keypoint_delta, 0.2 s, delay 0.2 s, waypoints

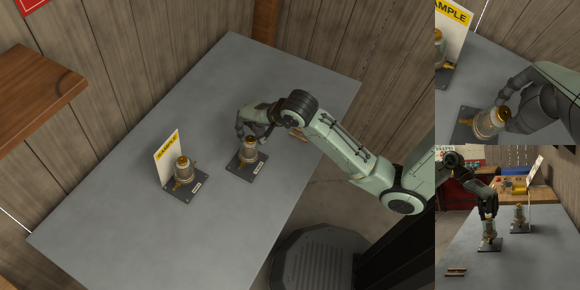R 97 831 607, 0 100 0, -61 0 79, 1, tips 2 41 149, 38 69 150, 8 54 83, -13 50 75. Camera 974, 0 82 57, 100 0 0

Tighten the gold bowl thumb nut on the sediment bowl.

R499499500498501504504501496t511504500i492496498m500500500r500500499
